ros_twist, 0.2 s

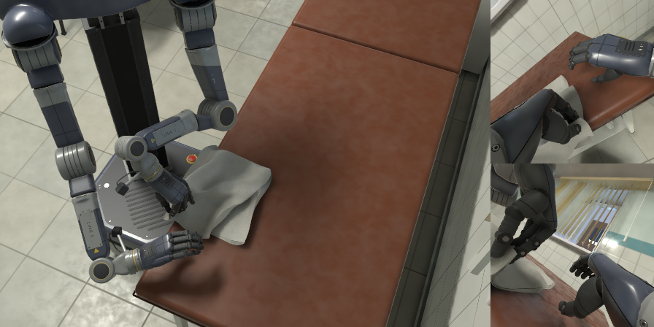R 557 17 757, 9 84 -53, 6 53 85, 60, tips 15 9 124, 21 84 125, 4 84 125, -13 85 122, -28 87 109. L 430 3 750, 3 -4 -100, -71 -71 0, 1, tips 16 -34 125, 22 -50 125, 6 -50 126, -13 -47 121, -28 -88 110. Camera 1214 -85 2073, -53 21 -82, 36 93 0

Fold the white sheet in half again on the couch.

right_twist: {linear: {x: 0.000, y: 0.000, z: 0.000}, angular: {x: 0.00, y: 0.00, z: 0.00}}
right_gripper: {position: 0.060}
right_thumb: {thumb_x: 0.000, thumb_y: 0.000, thumb_z: 0.000}
right_index: {index_x: 0.000, index_y: 0.000, index_z: 0.000}
right_middle: {middle_x: 0.000, middle_y: 0.000, middle_z: 0.000}
right_ring: {ring_x: 0.000, ring_y: 0.000, ring_z: 0.000}
right_little: {little_x: 0.000, little_y: 0.000, little_z: 0.000}
left_twist: {linear: {x: -0.006, y: -0.003, z: -0.033}, angular: {x: 0.00, y: 0.00, z: 0.00}}
left_gripper: {position: 0.000}
left_thumb: {thumb_x: 0.000, thumb_y: 0.000, thumb_z: 0.000}
left_index: {index_x: 0.000, index_y: 0.000, index_z: 0.000}
left_middle: {middle_x: 0.000, middle_y: 0.000, middle_z: 0.000}
left_ring: {ring_x: 0.000, ring_y: 0.000, ring_z: 0.000}
left_little: {little_x: 0.000, little_y: 0.000, little_z: 0.000}
